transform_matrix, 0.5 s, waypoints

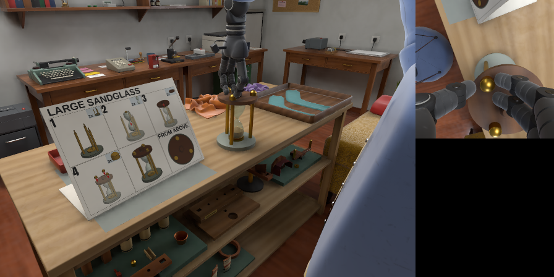R 608 -132 229, 0 0 -100, 93 -37 0, 25, tips 0 -24 176, 15 23 178, -15 23 178. Base. Camera 25 578 493, 63 -64 -44, -71 -70 -1
matrix: 0.375 0.927 0.001 0.608 0.927 -0.375 -0.002 -0.132 -0.002 0.002 -1.000 0.229; gripper: 0.025; thumb: 0.000 -0.024 0.176; index: 0.015 0.023 0.178; middle: -0.015 0.023 0.178
base: 0.000 0.000 0.000

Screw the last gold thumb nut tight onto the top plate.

matrix: 0.318 0.948 0.000 0.608 0.948 -0.318 -0.001 -0.133 -0.001 0.001 -1.000 0.217; middle: -0.015 0.024 0.178
